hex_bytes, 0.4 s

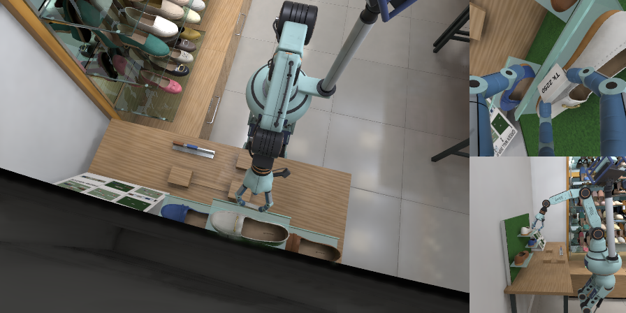R 50 910 178, -11 89 -45, -22 -46 -86, 57, tips 0 -41 147, 29 19 147, -31 14 147. Base. Camera 1291, -1 94 34, 100 1 0

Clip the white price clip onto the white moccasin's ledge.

7E97DD8327F4833748B34800800800800800800800800800800800800
